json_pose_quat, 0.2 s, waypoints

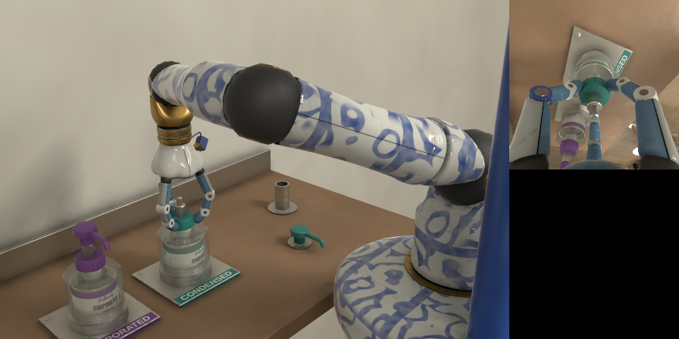R 504 196 128, 0 1 -100, -99 15 0, 40, tips 0 -27 146, 25 14 146, -24 15 146. Base. Camera -289 762 615, 67 -64 -38, -70 -72 -3
{"arm": {"position": [0.504, 0.196, 0.128], "rotation": [0.002, -0.651, 0.759, 0.004], "gripper": 0.040, "thumb": [0.000, -0.027, 0.146], "index": [0.025, 0.014, 0.146], "middle": [-0.024, 0.015, 0.146]}, "base": [0.000, 0.000, 0.000]}

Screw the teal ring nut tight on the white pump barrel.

{"arm": {"position": [0.504, 0.196, 0.129], "rotation": [0.002, -0.649, 0.760, 0.004], "gripper": 0.026, "thumb": [0.000, -0.006, 0.137], "index": [-0.002, -0.001, 0.132], "middle": [-0.001, -0.001, 0.133]}}
